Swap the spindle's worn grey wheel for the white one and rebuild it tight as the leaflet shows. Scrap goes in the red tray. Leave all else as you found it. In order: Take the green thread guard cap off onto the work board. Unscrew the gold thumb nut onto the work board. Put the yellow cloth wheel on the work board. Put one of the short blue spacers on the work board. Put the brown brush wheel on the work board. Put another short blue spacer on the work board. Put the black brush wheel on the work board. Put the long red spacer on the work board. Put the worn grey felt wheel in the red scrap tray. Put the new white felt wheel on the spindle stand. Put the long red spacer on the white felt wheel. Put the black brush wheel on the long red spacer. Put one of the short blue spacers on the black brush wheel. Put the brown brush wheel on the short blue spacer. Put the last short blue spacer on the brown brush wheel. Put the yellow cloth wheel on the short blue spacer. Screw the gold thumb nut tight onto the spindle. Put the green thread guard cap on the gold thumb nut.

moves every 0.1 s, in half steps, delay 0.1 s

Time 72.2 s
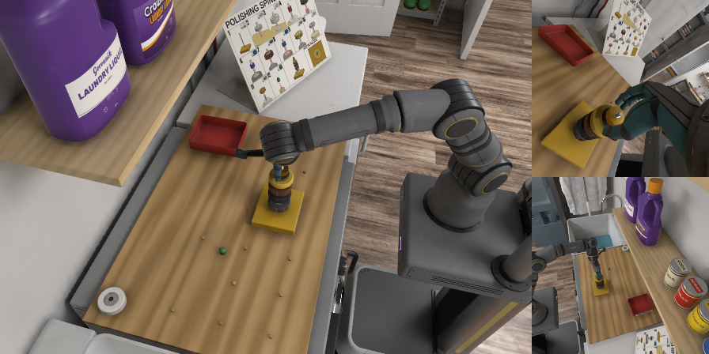C550 R513685404501600501533499595043t513511605i520567605m505567605e585627390

hold
hold
hold
R501498503500498500500t500505500i500497500m500497500
R503498504500496500500t500506500i500491500m500491500
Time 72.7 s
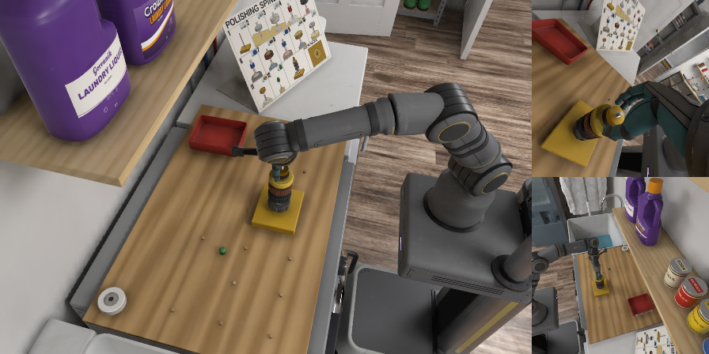C550 R514686404501600501537499593043t513511605i520567605m505567605e582629390

R501498503500492500500t500506500i500495500m500495500
R502500501500486500500t499505500i500495500m500495500
R502500501500476500500t499504500i500496500m500496500
R502498501500460500500t500504500
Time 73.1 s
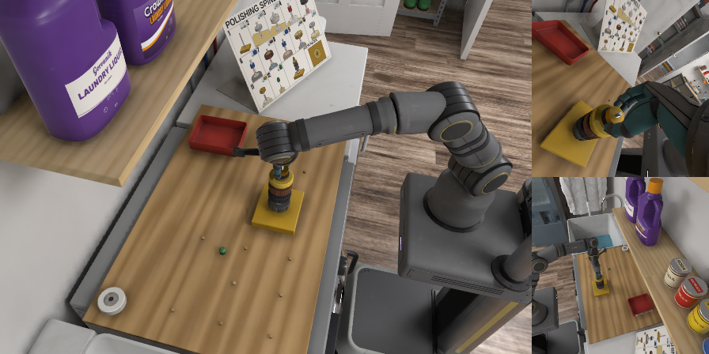C550 R514685404501600501534499594031t513517605i520561605m505561605e583628390

R501498503500426500500t500504499i500499500m500498499
R501498503500394500500t500510497i499497499m500496498
R502498501500370500500t500516495i499494498m500494497
R502498501500360500500
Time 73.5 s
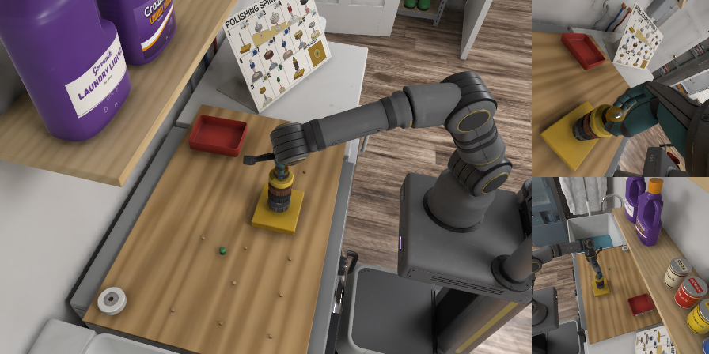C550 R514686405501600501501499600027t514519605i520558605m505558605e591622392

R504498502500356500500t499516496i499493498m500493498
R504498502500356500500
R504498502499366502500
R502498501499378502500
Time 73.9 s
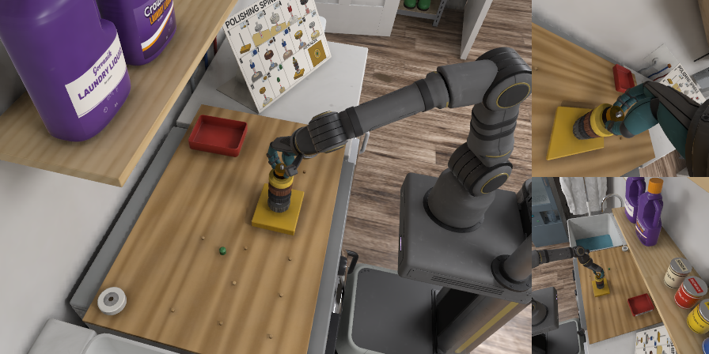C550 R514686406501600501432500573025t514521604i520558605m505558605e606615399

R501498503501388503500
R500498504501396503500
R500498504501400503500
R500498504499400502500
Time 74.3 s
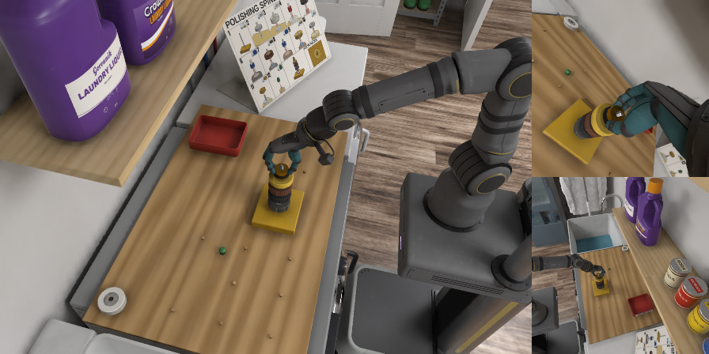C550 R513686406501600501401500517025t513522604i520559605m505559605e613614403

R498498504499390502500
R498498504496378503500
R498498504496366503500t499513497i499491498m500490497
R496498503495358502500
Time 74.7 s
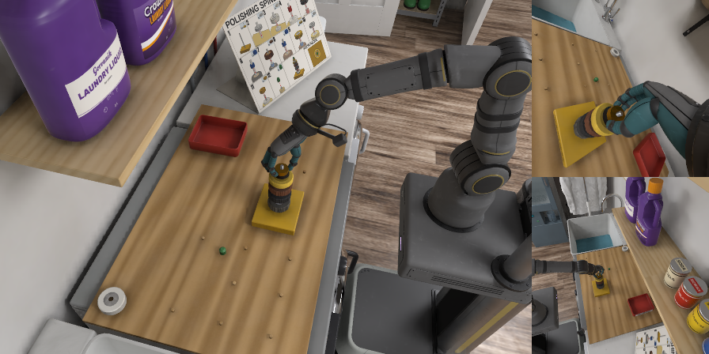C550 R512686406500600502408501461025t513522604i520559605m505559605e608614405

R496498503495354502500
R498500504495354502500e383560526
R499500502496354500500
R499500502497352501500
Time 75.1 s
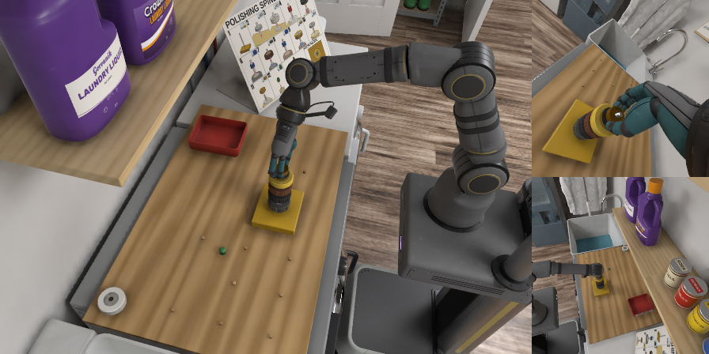C550 R511685406499600501462500408025t513520605i520557605m506558605e592621409

R499500502498352499500
R499500502498360499500t499516496i499494499m499493498
R499500502497398496500
hold
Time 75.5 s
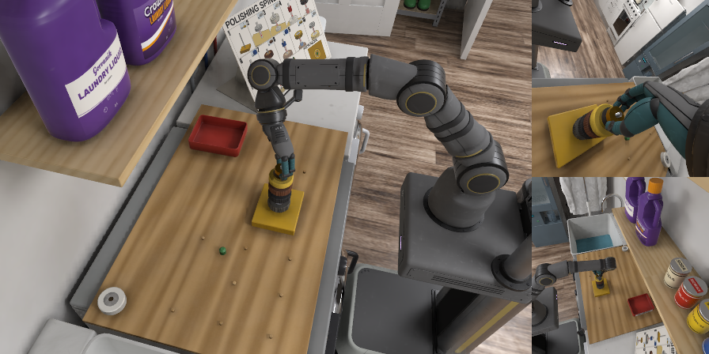C550 R511685405499600499539500408025t513520605i520557605m505558605e576633411

hold
hold
R500500500500496500500
Rt498514496
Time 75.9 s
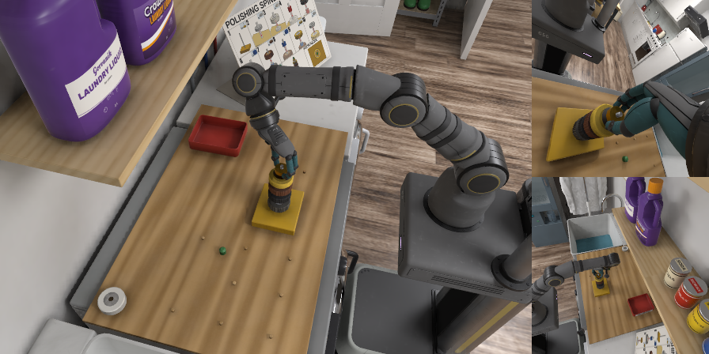C550 R511685404500600499560499420025t513521605i520558605m505558605e571639411

hold
hold
R500500500500504500500t499510497i500495499m500495498
R500498500500512500500t500504500i500498500m500498500
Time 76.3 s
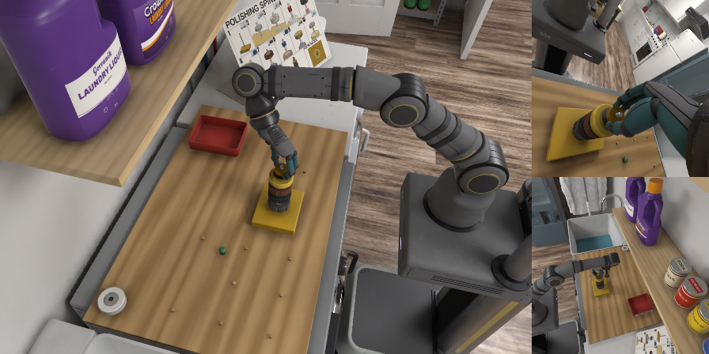C550 R511685404500600499561499421025t513520604i520558605m505558605e571639411

R500498500500536500500t500499500i500501500m500501500
R500498500500564500500t500499500i500502500
R499498502500596500500t500499500i500503500m500502500
R501498503500618500500t500498500i500503500m500503500
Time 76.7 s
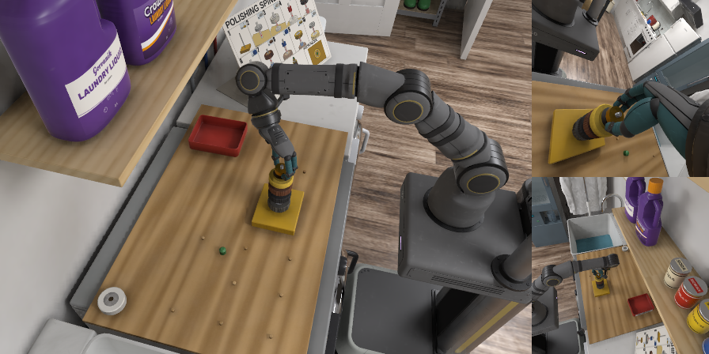C550 R511685404500600499548499413028t513518605i520559605m505559605e573636412

R501496503499632502500t500494500i500505500m500506500e597418483
R501498503499638502500t500492500i500506500m500507500
R501498503499640502500t500495500
R503498504499640502500
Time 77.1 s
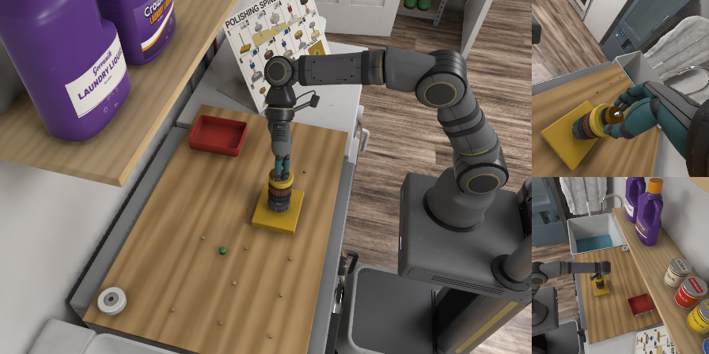C550 R511685405499600500484500401038t513514605i520564605m505565605e587624410

R503498504499640502500m501501500
R503500504499638502500i500501500
R501500503499628502500
R499500502499616502500
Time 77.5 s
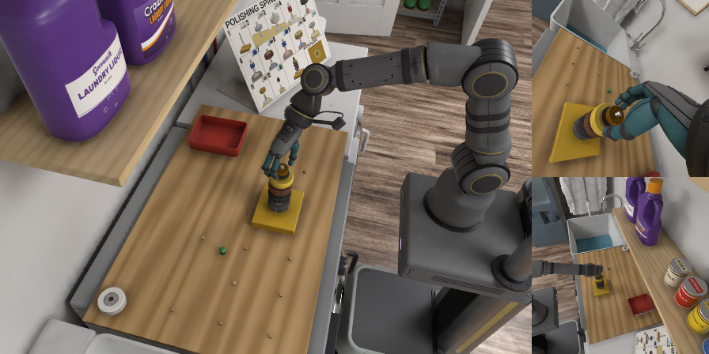C550 R512685406499600501419500441043t513511605i520566605m505567606e604616406

R498498499501606503500
R496496498501600503500
R496496498501598503500
R494496499501602503500
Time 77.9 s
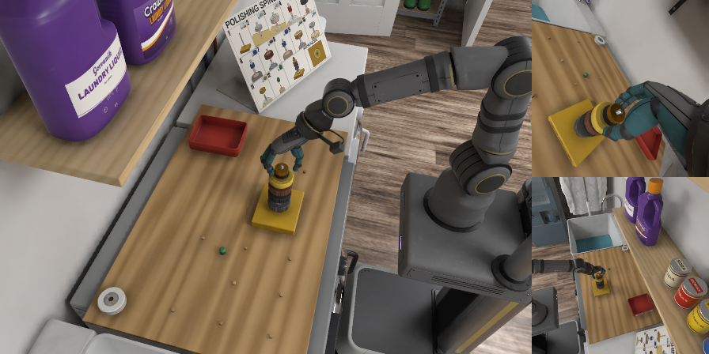C550 R513686407501600501400501498043t513511605i520567605m506567605e612613404

R495496502503614504500
R494496503504626502500
R494494503505636503500
R494494503505640503500
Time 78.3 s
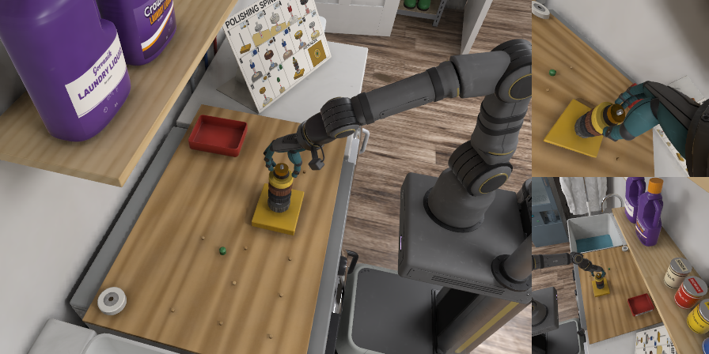C550 R514686406501600499416501554043t513511605i520567605m506567605e610614401

R496496503506642501500
R498498504504642500500
R499498502503642499500
R500500500504626497500
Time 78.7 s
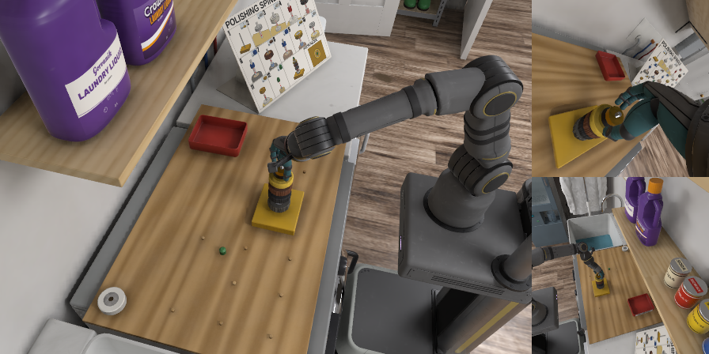C550 R514685405500600500477500597043t513511605i520567605m506567605e597619394

R501500498502586496500
hold
hold
R502500501
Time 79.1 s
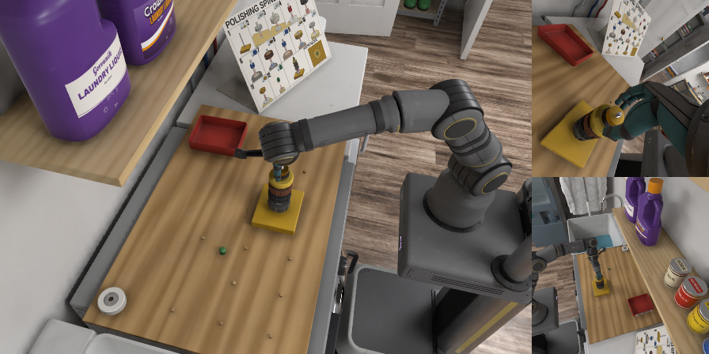C550 R514685404501600501531499595043t513511605i520567605m506567605e584627390

hold
R501500503500500500500
hold
Rt500505500i500495500m500495500
R499498502500498500500t500511500i500490500
R499498502500494500500t500505500i500495500m500495500
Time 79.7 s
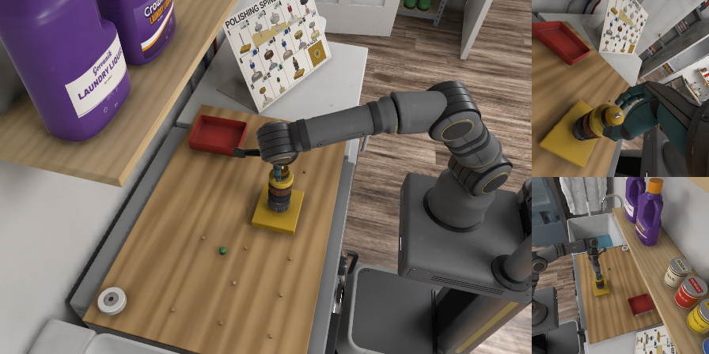C550 R514685404502600501533499594042t513512605i520566605m506566606e583628390

R500500500500490500500t500505500i500495500m500494500
R502500501500484500500t500500499i500497500m500494500
R501500503500472500500t500505499m500498499
R501500503500450500500t501511497i499494498m500497498
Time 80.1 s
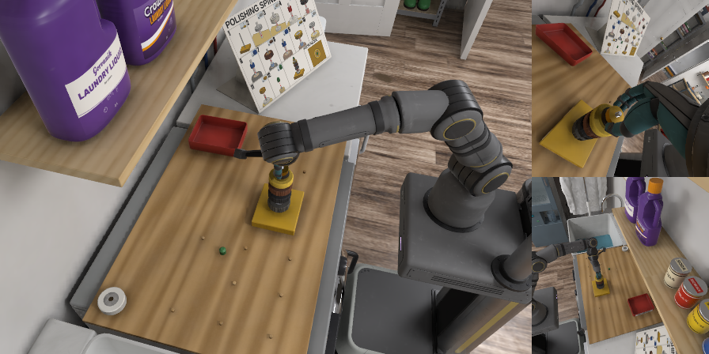C550 R514685404502600501529498596029t513518605i520559606m506559606e584627390

R499498502499416502500t501517496i499492498m499495498
R501498503499388502500
R501498503500368500500t500512498i499494499m500496499
R501498503500360500500t500512497
